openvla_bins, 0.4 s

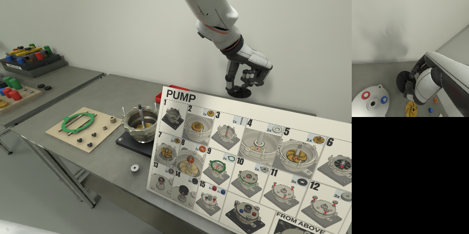R 247 -101 611, 11 75 65, 94 -29 19, 5, tips 25 46 155, 26 81 158, 9 63 89, -14 60 80, -31 59 72. Camera 1321, -5 -77 -63

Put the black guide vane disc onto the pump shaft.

76 113 125 128 128 128 1 128 128 128 128 128 128 128 128 128 128 128 128 128 128 128
